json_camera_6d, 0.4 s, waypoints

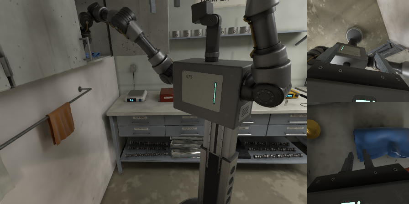R -464 -317 1051, -34 77 54, 6 -55 83, 28. L 37 -334 562, 5 93 36, -64 -24 72, 110. Camera 1611, -6 -93 -36
{"right": {"position": [-0.464, -0.317, 1.051], "rotation": [-0.940, -0.310, -0.143, 0.057, -0.554, 0.830], "gripper": 0.028}, "left": {"position": [0.037, -0.334, 0.562], "rotation": [-0.763, 0.272, -0.587, -0.645, -0.243, 0.725], "gripper": 0.110}}

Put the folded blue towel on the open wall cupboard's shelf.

{"right": {"position": [-0.463, -0.309, 1.054], "rotation": [-0.940, -0.311, -0.143, 0.058, -0.554, 0.830], "gripper": 0.028}, "left": {"position": [0.038, -0.334, 0.562], "rotation": [-0.762, 0.272, -0.587, -0.645, -0.244, 0.724], "gripper": 0.110}}
